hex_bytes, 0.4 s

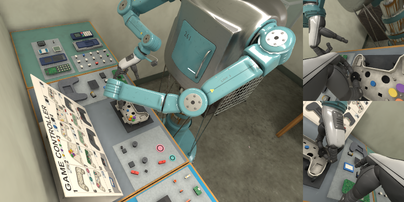R -22 687 718, 0 100 -1, -97 0 -23, 72, tips 15 -12 123, 15 105 124, 6 44 74. L -26 729 596, 0 100 0, -12 0 -99, 12, tips 17 -27 106, 18 -65 108, 6 -43 69. Base. Camera 756, 12 76 64, 99 -15 0

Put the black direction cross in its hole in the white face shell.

8008008008008008004008008008008008008008008008007F67F980F800800800E55800800800800800800800800800800800800
